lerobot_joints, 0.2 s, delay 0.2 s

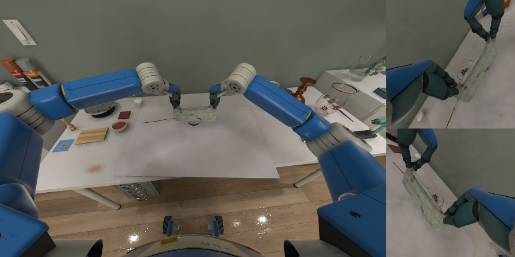R joints 56 46 -40 105 48 -77 39, 629 -97 204, 7 3 -100, 94 32 8, 0, tips 14 38 125, 21 50 126, 3 51 126. L joints 74 56 -66 104 59 -61 49, 633 83 203, 7 -3 -100, -93 35 -8, 0, tips 16 -38 125, 22 -52 126, 5 -51 125. Torso joints 550. Base. Head 0 48. Camera 134 0 589, 67 0 -74, 0 -100 0
{"right_j1.pos": 55.6, "right_j2.pos": 46.2, "right_j3.pos": -40.5, "right_j4.pos": 105.3, "right_j5.pos": 48.3, "right_j6.pos": -77.4, "right_j7.pos": 39.2, "right_grip.pos": 0, "right_thumb_x.pos": 14.0, "right_thumb_y.pos": 38.4, "right_thumb_z.pos": 125.2, "right_index_x.pos": 20.6, "right_index_y.pos": 50.1, "right_index_z.pos": 125.6, "right_middle_x.pos": 3.5, "right_middle_y.pos": 50.7, "right_middle_z.pos": 125.5, "left_j1.pos": 73.6, "left_j2.pos": 56.0, "left_j3.pos": -65.8, "left_j4.pos": 104.1, "left_j5.pos": 58.6, "left_j6.pos": -61.0, "left_j7.pos": 49.5, "left_grip.pos": 0, "left_thumb_x.pos": 16.1, "left_thumb_y.pos": -38.1, "left_thumb_z.pos": 124.7, "left_index_x.pos": 22.1, "left_index_y.pos": -51.9, "left_index_z.pos": 126.0, "left_middle_x.pos": 4.7, "left_middle_y.pos": -50.8, "left_middle_z.pos": 124.8, "t1.pos": 550.5, "forward.pos": 0.0, "left.pos": 0.0, "turn_left.pos": 0.0, "pan.pos": 0.1, "tilt.pos": 47.9}

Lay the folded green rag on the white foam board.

{"right_j1.pos": 53.4, "right_j2.pos": 42.5, "right_j3.pos": -43.9, "right_j4.pos": 97.2, "right_j5.pos": 46.2, "right_j6.pos": -72.7, "right_j7.pos": 35.7, "right_grip.pos": 0, "right_thumb_x.pos": 16.2, "right_thumb_y.pos": 54.6, "right_thumb_z.pos": 119.9, "right_index_x.pos": 19.7, "right_index_y.pos": 39.1, "right_index_z.pos": 121.5, "right_middle_x.pos": 4.1, "right_middle_y.pos": 46.5, "right_middle_z.pos": 123.4, "left_j1.pos": 70.4, "left_j2.pos": 50.5, "left_j3.pos": -68.4, "left_j4.pos": 95.6, "left_j5.pos": 57.5, "left_j6.pos": -57.9, "left_j7.pos": 45.6, "left_grip.pos": 0, "left_thumb_x.pos": 16.6, "left_thumb_y.pos": -53.8, "left_thumb_z.pos": 119.2, "left_index_x.pos": 20.3, "left_index_y.pos": -40.7, "left_index_z.pos": 121.6, "left_middle_x.pos": 4.5, "left_middle_y.pos": -47.9, "left_middle_z.pos": 123.2, "t1.pos": 550.7, "forward.pos": 0.0, "left.pos": 0.2, "turn_left.pos": 0.0, "pan.pos": 0.1, "tilt.pos": 47.9}
